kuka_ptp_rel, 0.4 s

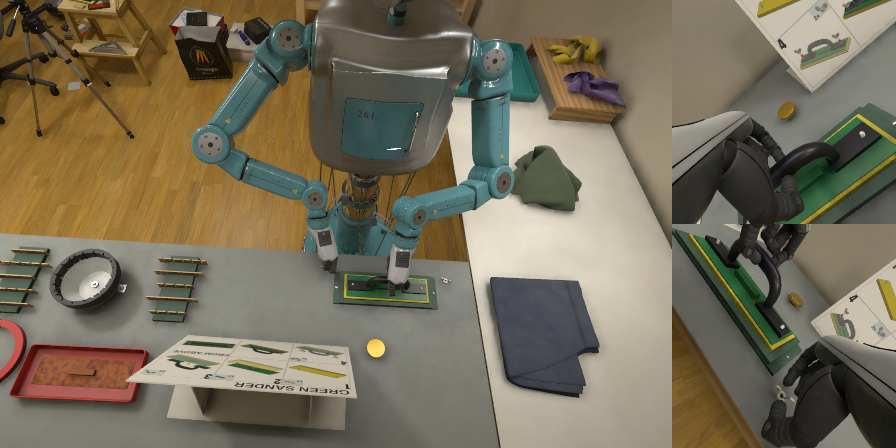R joints 56 41 -97 114 12 -62 78, 395 -118 869, 0 0 -100, 96 29 0, 11, tips 17 28 106, 17 65 108, 6 43 74. L joints 39 18 -61 100 9 -83 63, 469 53 917, -2 -4 -100, -100 -1 2, 9, tips 16 -30 107, 18 -62 109, 6 -45 63. Torso joints 410. Base. Camera 872 -133 1857, -52 3 -85, -4 100 6

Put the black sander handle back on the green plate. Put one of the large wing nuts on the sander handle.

R: PTP_REL {A1 0.00, A2 -0.10, A3 0.00, A4 0.00, A5 0.00, A6 -0.12, A7 0.00}
R: GRIP(11.4)
L: PTP_REL {A1 0.15, A2 4.52, A3 1.71, A4 6.31, A5 3.50, A6 -1.50, A7 -2.91}
L: GRIP(22.2)
L: SET_thumb({thumb_x -1.0, thumb_y 10.9, thumb_z 0.0})
L: SET_index({index_x -1.9, index_y -12.5, index_z -0.6})
L: SET_middle({middle_x 0.0, middle_y 1.1, middle_z 5.0})
